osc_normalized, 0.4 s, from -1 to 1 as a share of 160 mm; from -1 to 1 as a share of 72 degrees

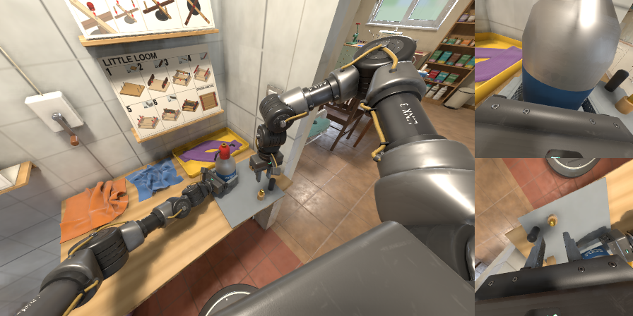R 456 -274 167, 0 0 -100, 0 100 0, 36. L 615 -174 65, 45 -88 -17, -89 -46 0, 92. Base. Head -22 45. Camera 125 -30 668, 66 -26 -70, -37 -93 0

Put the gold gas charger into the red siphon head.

[-0.015, -0.002, -0.273, -0.001, 0.003, 0.236, 0.35, 0.000, 0.000, 0.000, 0.000, 0.000, 0.000, -0.45, 0.000, 0.000, 0.000, 0.000, 0.000]
